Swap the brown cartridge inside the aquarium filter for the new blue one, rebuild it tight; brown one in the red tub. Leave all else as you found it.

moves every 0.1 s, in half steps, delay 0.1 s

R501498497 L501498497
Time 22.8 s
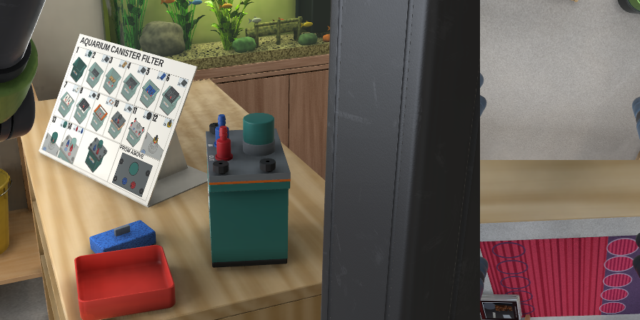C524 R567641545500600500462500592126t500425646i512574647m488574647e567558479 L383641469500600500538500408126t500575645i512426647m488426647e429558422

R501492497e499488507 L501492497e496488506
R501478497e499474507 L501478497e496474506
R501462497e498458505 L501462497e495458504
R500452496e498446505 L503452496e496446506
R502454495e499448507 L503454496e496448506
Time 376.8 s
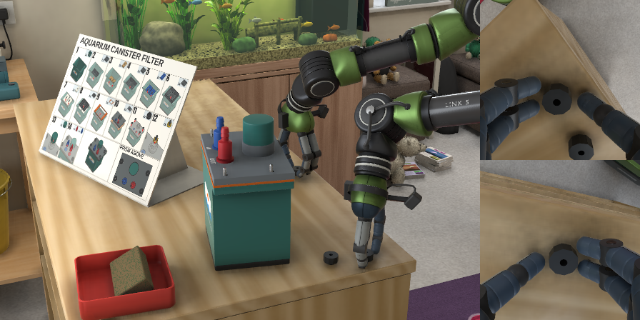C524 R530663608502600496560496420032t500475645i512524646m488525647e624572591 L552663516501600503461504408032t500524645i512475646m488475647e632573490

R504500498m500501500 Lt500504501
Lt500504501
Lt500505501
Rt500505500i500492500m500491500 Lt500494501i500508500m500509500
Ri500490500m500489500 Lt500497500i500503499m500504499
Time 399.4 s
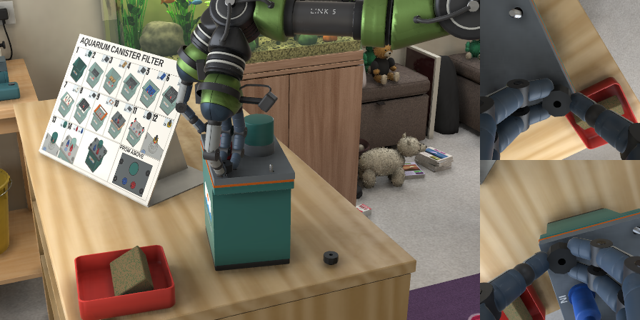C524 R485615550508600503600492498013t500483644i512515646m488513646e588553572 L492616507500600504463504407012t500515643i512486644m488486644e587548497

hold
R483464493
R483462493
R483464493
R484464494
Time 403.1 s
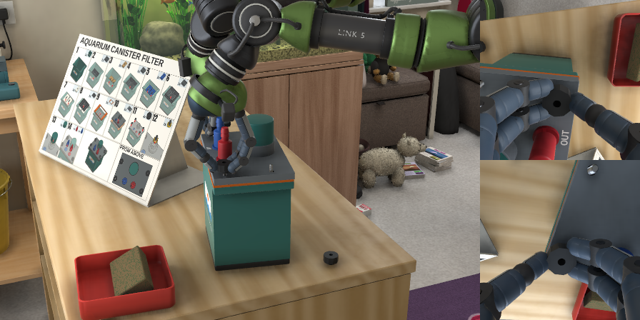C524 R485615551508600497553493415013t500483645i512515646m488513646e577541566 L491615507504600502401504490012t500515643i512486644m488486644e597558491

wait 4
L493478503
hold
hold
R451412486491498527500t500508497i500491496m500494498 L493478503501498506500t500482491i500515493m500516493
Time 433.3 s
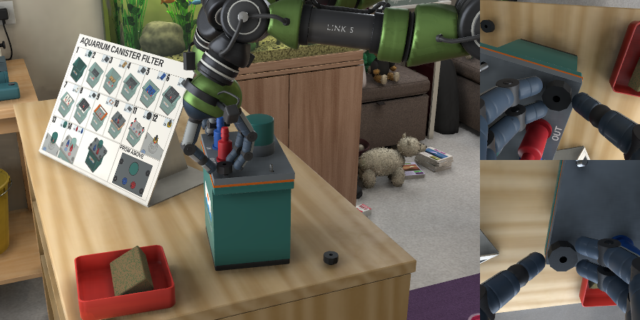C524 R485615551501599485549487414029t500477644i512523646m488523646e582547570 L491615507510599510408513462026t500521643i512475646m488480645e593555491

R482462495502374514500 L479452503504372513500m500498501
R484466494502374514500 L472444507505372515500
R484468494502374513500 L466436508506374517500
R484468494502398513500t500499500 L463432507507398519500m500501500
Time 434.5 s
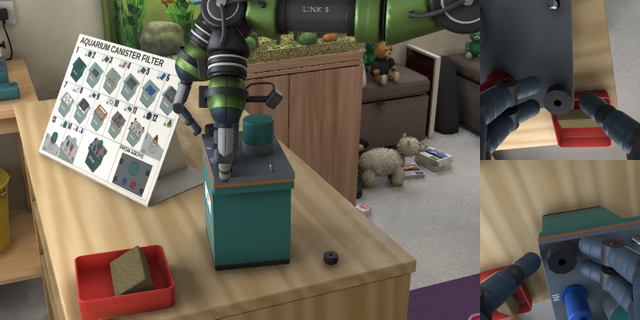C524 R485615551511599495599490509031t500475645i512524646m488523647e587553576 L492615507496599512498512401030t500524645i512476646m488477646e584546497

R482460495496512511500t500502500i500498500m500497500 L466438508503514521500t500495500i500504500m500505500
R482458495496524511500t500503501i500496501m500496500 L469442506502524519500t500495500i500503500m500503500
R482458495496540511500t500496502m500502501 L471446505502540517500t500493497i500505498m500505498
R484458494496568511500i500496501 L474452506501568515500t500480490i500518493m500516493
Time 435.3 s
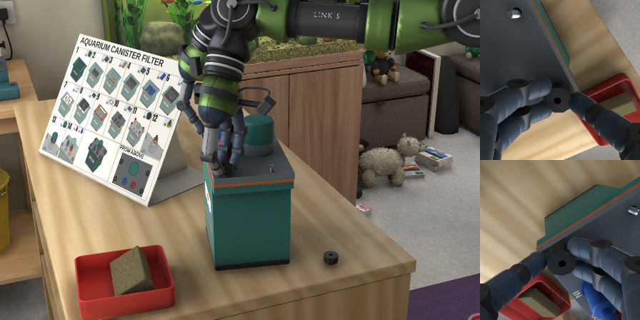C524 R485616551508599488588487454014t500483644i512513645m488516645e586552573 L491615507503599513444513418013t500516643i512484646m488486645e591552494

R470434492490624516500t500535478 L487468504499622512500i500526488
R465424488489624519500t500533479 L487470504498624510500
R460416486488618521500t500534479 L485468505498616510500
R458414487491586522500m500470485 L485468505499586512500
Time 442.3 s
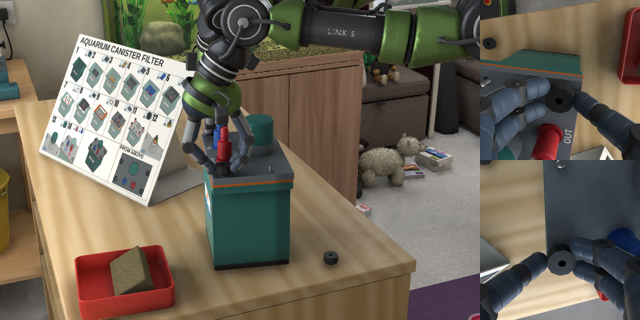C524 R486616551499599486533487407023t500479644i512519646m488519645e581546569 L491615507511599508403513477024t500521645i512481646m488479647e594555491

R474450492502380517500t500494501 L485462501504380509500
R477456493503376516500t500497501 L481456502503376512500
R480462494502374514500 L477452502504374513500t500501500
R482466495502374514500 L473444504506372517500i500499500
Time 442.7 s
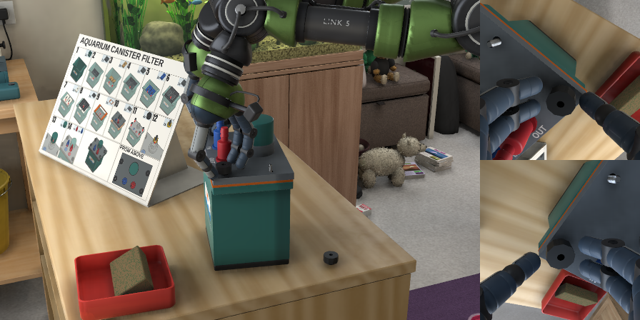C524 R485614550506599488584488448034t500474645i512525646m488525646e585551572 L492615507505599513438513423033t500526646i512476646m488475647e591552494

R484468494502374513500 L468436507507372519500
R485466496502394514500 L465432506505394520500
R482464495500432513500 L463430507505432520500
hold
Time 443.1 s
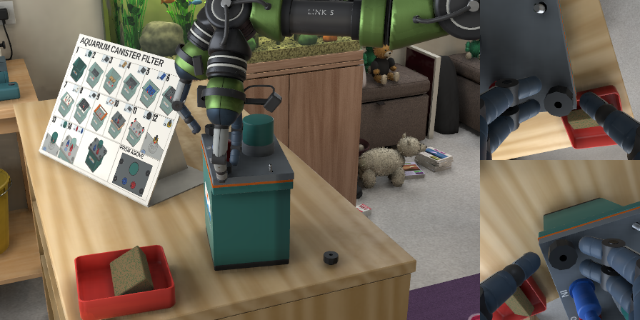C524 R484615550511599495599489505034t500474645i512525646m488525646e586553575 L492616507496599512493512401034t500526645i512475646m488475647e585547496

hold
R484460494497496512500
hold
hold
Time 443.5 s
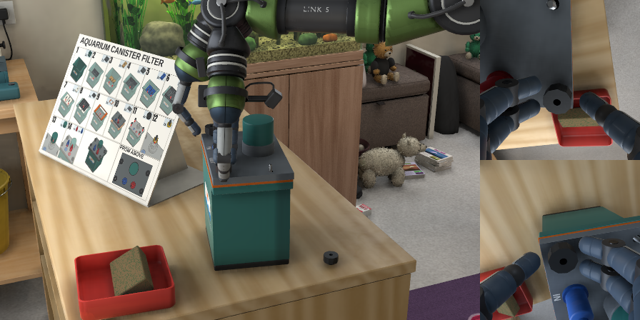C524 R485615551511599495599489510034t500474645i512525646m488525646e587553576 L492615507495599512497512401034t500526645i512475646m488475647e585546496

L464436508
hold
hold
L468440507
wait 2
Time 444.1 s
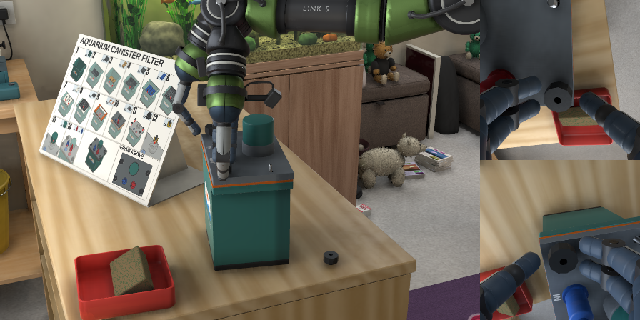C524 R485615551511599495599489510034t500474645i512525646m488525646e587553576 L492615507495599512497512401034t500526645i512475646m488475647e585546496

hold
R482458495496502511500t500504500i500496500m500496500 L469440508t500496500i500504500m500504500
Rt500508500i500493500m500493500 Lt500490500i500505500m500505500
R482458495496506511500t500511497i500492498m500492498 L469442508504506518500t500493500m500505500
R481458493497512512500t500502500i500498500m500498500 L469442508502512519500t500495500i500505500m500505500
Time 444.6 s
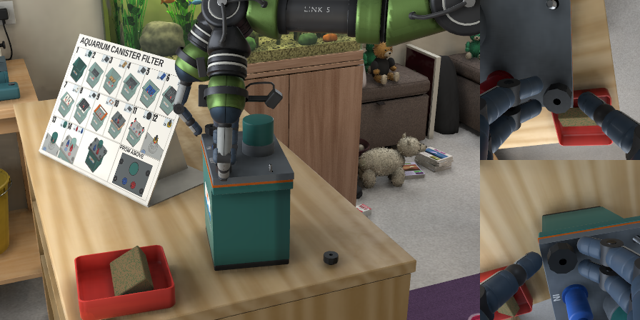C524 R485616551512599495599489509025t500478645i512521646m488521646e586553576 L492615507495599512497512401025t500521646i512479646m488478647e585547496

R481456493497524512500t500504500i500496500m500496500 L469444506502524517500t500497500i500505500m500505500
R482456495497540512500t500497501 L472446507502540517500i500505500m500505500
R483456497494568512500 L474454506501568515500t500486494i500510496m500511496
R483456497494594510500t500512495i500491497m500492497 L476460505502594513500t500473485i500519491m500521490
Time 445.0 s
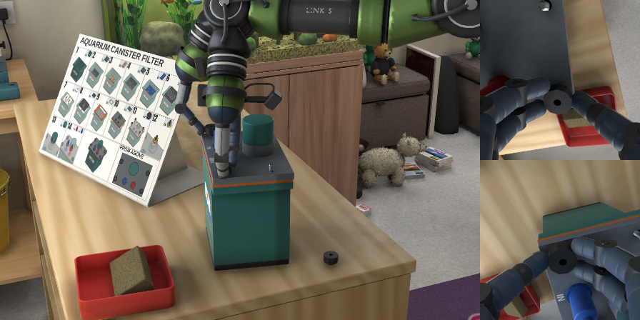C524 R485616551511599494599489498019t500481645i512518646m488518646e587553575 L492615507497599512487512402019t500518646i512483647m488481647e586548496

R480452494492612511500t500527487i500483493m500482493 L478464504499612512500t500470482i500520490m500523489
R475448494491620513500t500532483i500480491m500479490 L480466505499620512500t500476488i500514494m500519492
R474442492492622515500t500532481i500480490m500477488 L484468508499622512500t500476488i500516493m500521491
R471434490491622518500t500533480i500477489m500474487 L486468509501622511500t500475487m500522490
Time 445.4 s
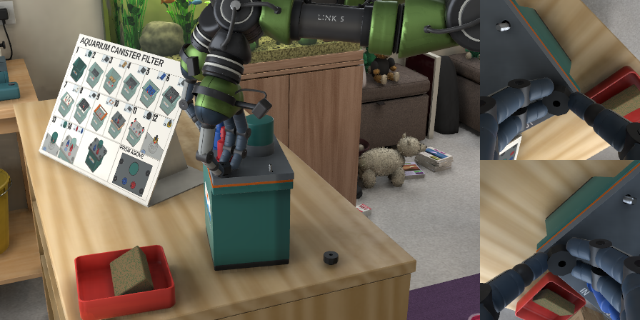C524 R485616551507599487579487440015t500484643i512514645m488516646e585551572 L491615506506599512431513429014t500515644i512486645m488482646e592553493

R464424486489624519500t500533480i500477488m500473486 L486468509501622511500i500517493
R459416484488618521500t500534480i500476488m500472486 L486470509501616511500
R457414485489586523500t500534479m500471485 L489468510501586511500
Ri500475488
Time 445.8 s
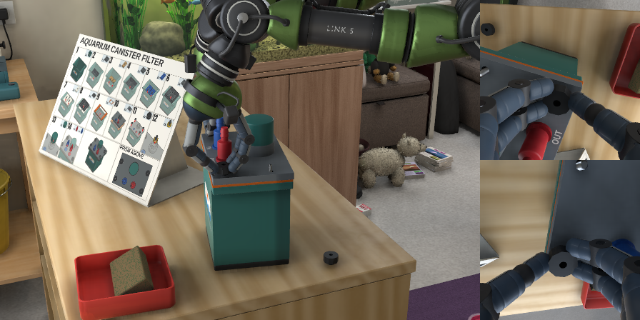C524 R486616551499599486532487406014t500484643i512514645m488516645e581546569 L491615507511599508403512478014t500515644i512486645m488483646e594555491

R453414485492520526500 L490468507
R453414485 L490468507502506508500
hold
Lt500476487i500515493m500521490
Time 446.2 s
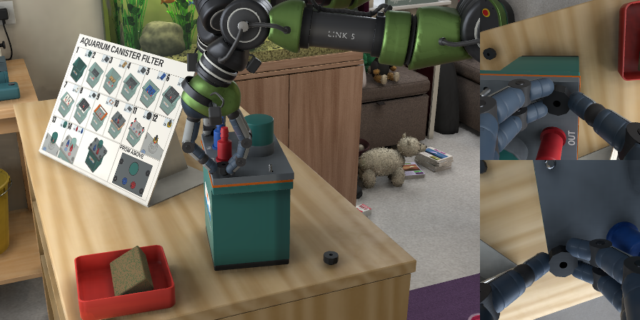C524 R486616551496599487511488401013t500484643i512514645m488516645e578543568 L491615507512599505401512499014t500515644i512486645m488483646e594555490

hold
R453414485492498526500t500518492i500487495m500484494 Lt500487495i500508497m500511496
R453414485492496526500t500501500i500499500m500499500 L490468507502498508500t500499500i500500501m500500501
R455416486492486526500t500499500i500501500m500501500 L490468507503488507500t500501500i500499500m500499500
R456420488494474525500t500498500i500502500m500502500 L490470507503474507500t500502500i500498500m500497500
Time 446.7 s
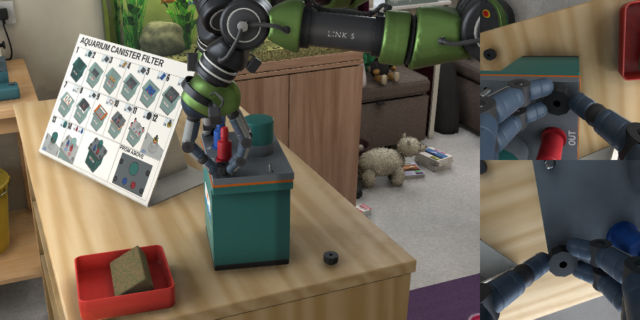C524 R486616551496599487512488401016t500483644i512515645m488518646e578543568 L491615507512599505401512499017t500517645i512485646m488481647e594555490

R459428489495450522500t500497500i500503500m500503500 L491472504503450507500t500503499i500497499m500496499
R463436489498420519500i500503500m500504500 L491470504504420509500t500506500i500492500m500494500
R471444490500394518500t500498499i500503499 L488468503503396510500t500507500
R476452492502380517500 L486464502503380512500t500507501i500494501
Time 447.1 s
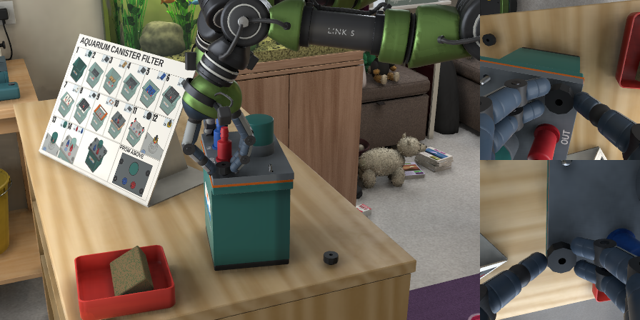C524 R485615551500599486540487409023t500479644i512519646m488521646e582547570 L491615507511599509405513471026t500522644i512480645m488477646e594555491

R479456493501376515500t500500499i500501500 L481456502503374512500t500503501i500497501
R480462494502374514500t500499501i500503501m500501500 L477450502504372513500i500498501
R482464495502374514500t500497502i500504501m500502500 L473444504505372515500
R484466494502374514500t500496502i500504501 L468438507507374519500
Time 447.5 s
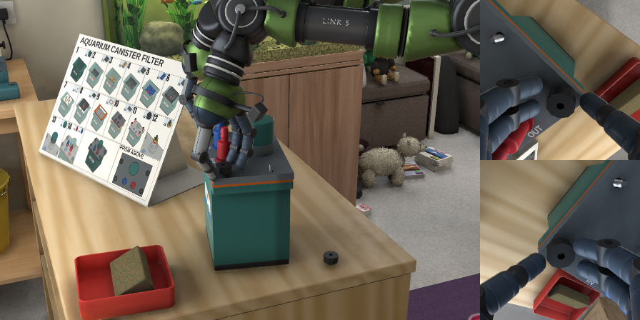C524 R485614550507599489589488455026t500478643i512521646m488523646e586552573 L492616507503599514445513417034t500526645i512476647m488475647e590551494

R484466494502394514500 L465432506505394520500
R482464495500432513500t500498501 L463432507505432520500
Rm500501501
R485462496
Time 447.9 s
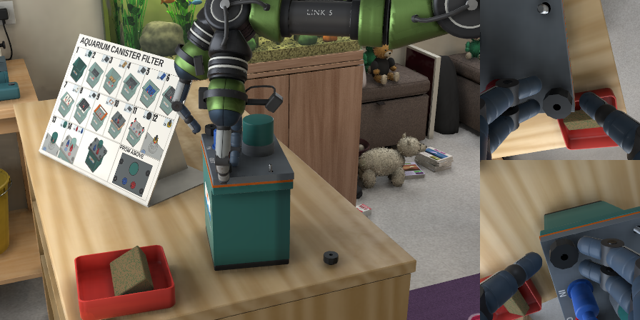C524 R484615550511599495599489507032t500475645i512524646m488524646e586553575 L492616507496599512495512401034t500526645i512476647m488475647e585546496

Rt500499500
R484458494497498512500
hold
hold
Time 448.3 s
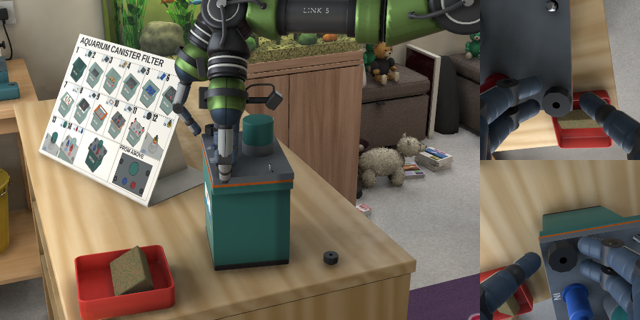C524 R485615550511599495599489509034t500474645i512524646m488525647e587553575 L492616507496599512498512401034t500526645i512476647m488475647e585546496

hold
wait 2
R482458495496502511500t500508500i500492500m500494499 L466436508t500492500i500505500m500505500
Rt500510500i500491500 Lt500490500
R482458495496506511500t500504500i500496500 L466438508503506521500t500495500i500505500m500505500
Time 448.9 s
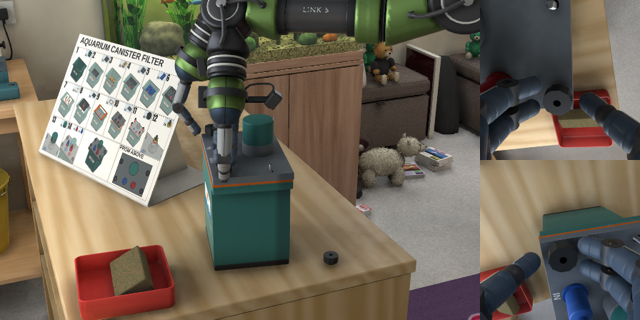C524 R485615550511599495599489509028t500477645i512521646m488523647e587553576 L492615507496599512497512401029t500523646i512477647m488477647e585546496

R482458495497512512500t500505500i500496500m500495500 L466438508503512521500t500495500i500505500m500505500
R482458495497526512500t500500501i500501500m500496500 L468442507502524519500t500499500i500505500m500505500
R482460495496540511500m500496500 L470446508503540516500i500501500m500501500
R483460497494568512500t500513494i500490496m500490496 L474452506502568514500t500486494i500509496m500510496
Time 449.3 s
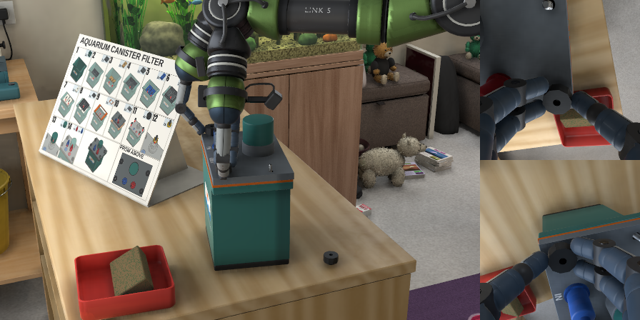C524 R485615551511599494599489501020t500481646i512518647m488518647e587553575 L492615507496599512490512401019t500519646i512483647m488481647e586547496

R483458497494592510500t500527485i500479491m500481491 L477458507502594513500t500474487i500518492m500518492
R480454496493612512500t500526486m500483492 L478462506500612513500t500472485i500519491m500520491
R478448495493620512500t500521490i500484494m500486495 L481466507499620512500i500518493
R476442492492622515500t500523489i500481493m500484494 L484466508499622512500i500517493m500521491
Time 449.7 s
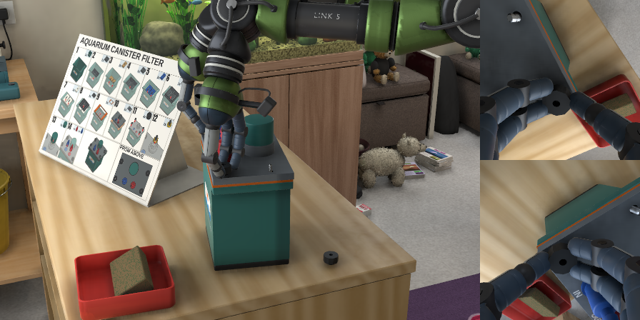C524 R485616551508599488588488454014t500485644i512515645m488515645e586552573 L491615506504599513444513418014t500516644i512486645m488483646e591552494

R472434492490622516500t500527486i500478491m500481492 L485468510499622512500t500473486i500518493m500522491
R465426488489624519500t500528484i500477490m500479491 L487468511501624511500m500522490
R460418486488618521500m500480491 L487468511501618511500
R457414485489586523500t500527485 L487468511501586511500t500474487i500515493m500521491
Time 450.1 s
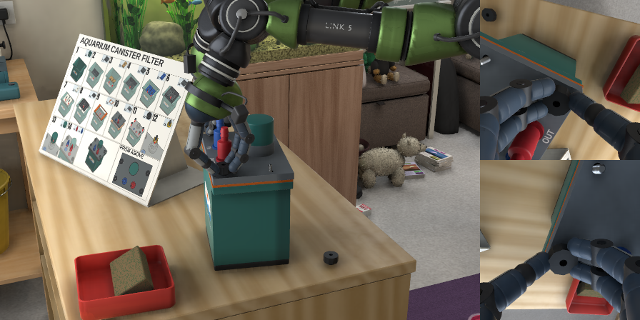C524 R485616551500599486540487409013t500485644i512515645m488515645e580546569 L491615506511599508405513471013t500516644i512487645m488483646e593555491

R456414483490550525500i500478491
R455414484 L489468510503520510500t500476488i500514494m500520492
Li500513494
Lt500477489
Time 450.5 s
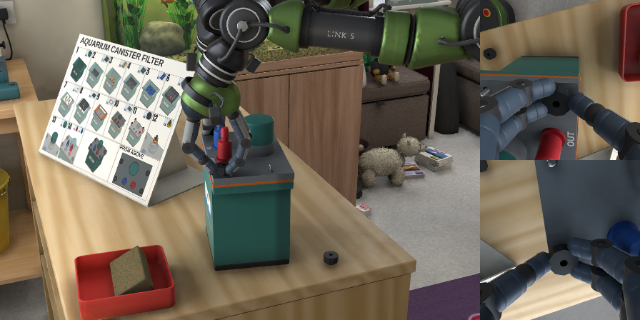C524 R486616551496599487511487401013t500485643i512515645m488515645e578543568 L491615506512599505401512499013t500516644i512487645m488483646e594555490

hold
hold
R462422490 L489468505
L489468505500500509500
hold
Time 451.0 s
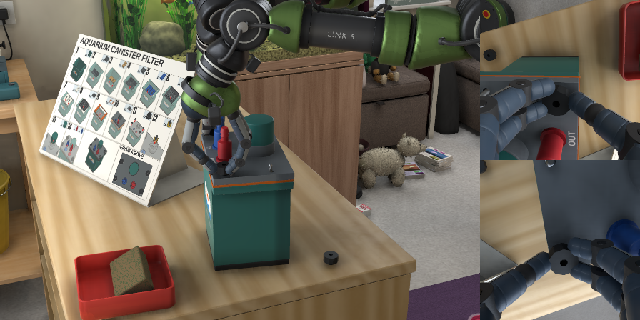C524 R486616551495599487511487401013t500485643i512515646m488515645e579544568 L491615506512599505401512500014t500515644i512487645m488482646e594555490

R461422488
R461420488t500516493i500485495m500487495 L489468505503500510500t500486494i500508497m500512495
R457418485493496523500t500503499i500497499m500498499 L490468507504498509500t500498499i500501499m500502499
R457418485495490522500t500499500i500501500m500501500 L491468509504490509500t500501500i500499500m500499500
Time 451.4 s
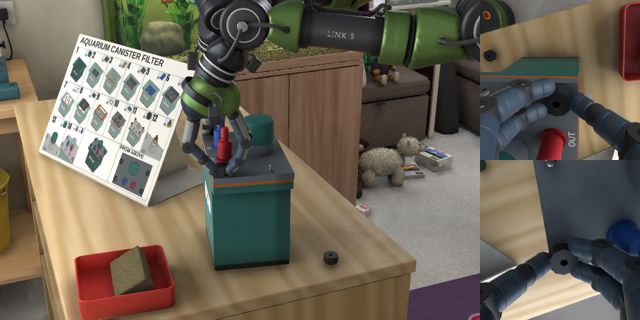C524 R486616551495599486511487401014t500485644i512516646m488516646e579544568 L491615506512599504401512500014t500516644i512487645m488482646e594555490

R457422485495476522500t500498500i500502500m500502500 L491468509503476507500t500502500i500498500m500498500
R461428488497456521500t500497500i500503500m500503500 L490468507503456507500t500502500i500497500m500496500
R466436490496424520500t500495500i500506500m500506500 L491468504504426509500t500505500i500492500m500493500
R469442491498398519500t500493500i500507500m500508500 L488466503504400509500t500507500i500490501m500495500
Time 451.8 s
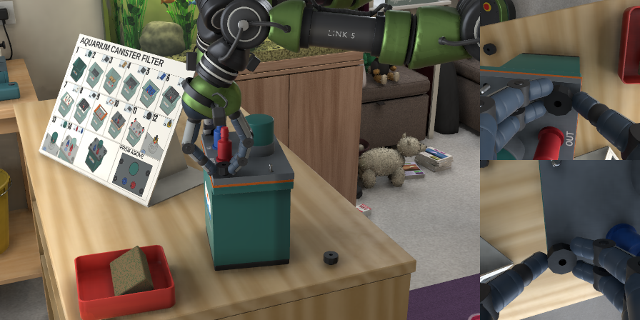C524 R486616551497599486526487404020t500481644i512518646m488518646e580545569 L491615507512599507402513486021t500520645i512484645m488479646e594555490

R472448493500382518500t500493501m500506501 L487464502503382512500t500507500
R477454493502376517500t500496501 L483458502503374512500t500504500i500495501
R480462494503374516500 L479452503504372513500t500501501
R483466493504374513500 L475446503505372515500
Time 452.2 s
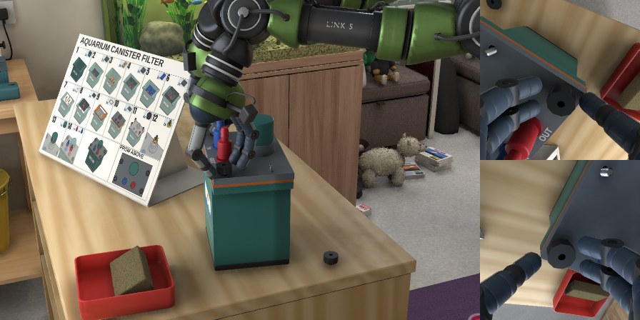C524 R485614551505599487577488438034t500474645i512524646m488525647e585551572 L492616507506599513429513431034t500527645i512475646m488475646e592553493

R484468494504374513500 L469440506506372517500
R484466494502388514500 L465436506506388517500
R483466497500424513500 L465434506504424518500
L463432507505460520500
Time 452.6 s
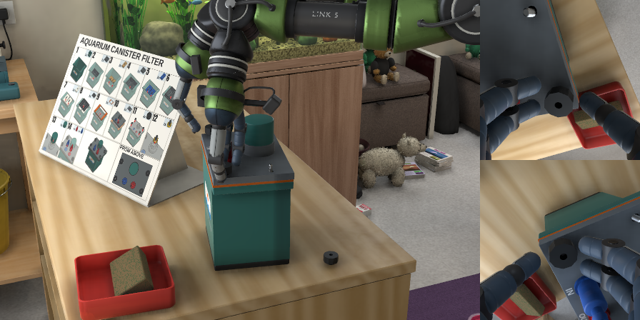C524 R484615550511599494599489499034t500474645i512525646m488525647e587553575 L492616507497599513487513402034t500526646i512475646m488475646e586547496

R485464496
hold
hold
Rt500502500i500499500m500497500 L460434508503502521500t500497499i500502500m500502500
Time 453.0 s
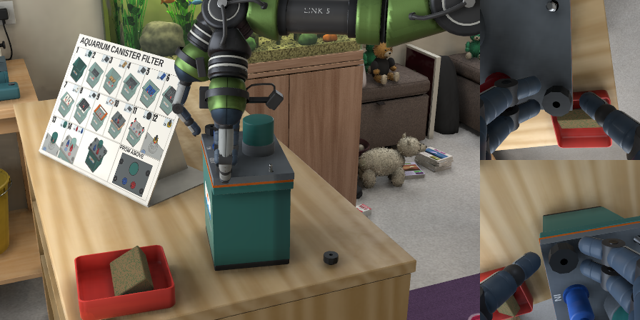C524 R485616551511599495599489509034t500474645i512525646m488525647e586553576 L492615506495599512498512401034t500526646i512475646m488475646e585546496

R482456495497502512500t500510500i500490500m500490500 L459434511503504521500t500494499i500510500m500510500
R482456495497506512500t500510497i500493499m500492498 L460436510503508521500t500495500
R482456495496512511500t500502500i500499500m500497500 L463438511503512521500t500496500i500504500m500504500
R484458494496524511500t500503500i500496500m500496500 L467442509502524519500t500496500i500501500m500503500
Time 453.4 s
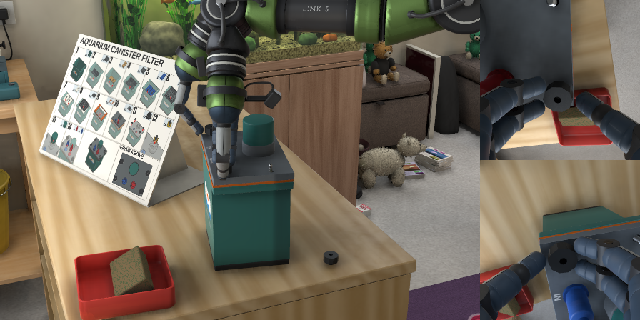C524 R485615551511599495599489508021t500481645i512519646m488519647e587553576 L491615507495599512496512401023t500522645i512481646m488482646e585546496

R484458494496540511500t500512496i500490497m500489497 L470446508502540517500t500496500i500499500
R485458496494568512500t500525488i500479492m500479491 L474452506501568515500t500494498i500505498m500505498
R483456497494594510500t500526486i500480491m500479490 L478458504502592513500t500480490i500517493m500516493
R482454495492612511500t500527485i500480491m500479490 L479462503502610513500t500468481i500528487m500525487
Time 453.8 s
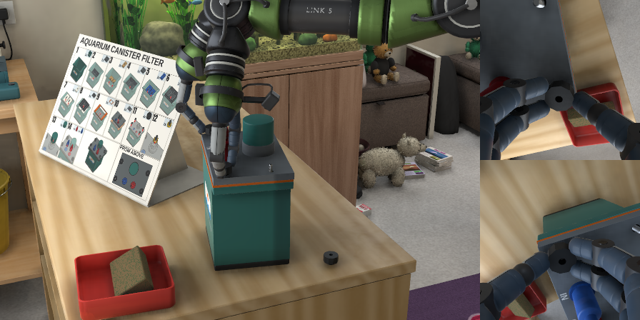C524 R485615551510599491598489483014t500484644i512515645m488515646e587553574 L491615507499599513472512405017t500518645i512482646m488485646e588549495

R480448496493620512500t500529484i500478490m500477489 L482464504499618512500t500468481m500524488
R477442493492622515500t500531482i500476489m500475488 L485466505499622512500i500527487m500524488
R472436492490624516500t500532481i500475488m500474487 L485466505499624512500m500525488
R466428490489624519500 L485468505499624512500
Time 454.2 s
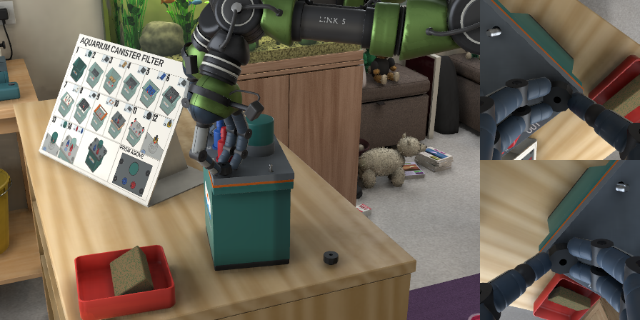C524 R485616551504599486568487428013t500485643i512515645m488515645e584549571 L491615507508599512420513441013t500515643i512484645m488487645e592554492

R460418486487618519500t500531482 L485468505499616512500i500527487
R457416485491586522500 L485466505499584512500
L486466502501548511500t500471484m500524488
hold
